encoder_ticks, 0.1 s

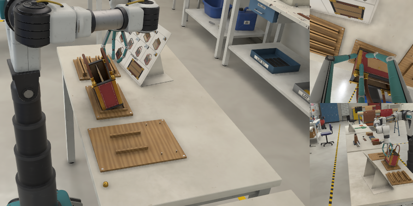R joints 86 -6 -95 71 -90 87 4, 427 217 156, -6 -3 -100, -28 -96 5, 34, tips 0 -23 200, 20 12 200, -21 13 200. Torso joints 481. Base. Camera -138 -1256 909, 41 75 -53, 90 -43 8
3025,1975,965,2856,1027,3033,2089,34,0,-23,200,20,12,200,-21,13,200,481,0,0,2048

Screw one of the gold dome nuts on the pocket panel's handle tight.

3024,1975,964,2846,1026,3031,2079,36,0,-23,199,20,12,200,-23,14,200,481,0,0,2048
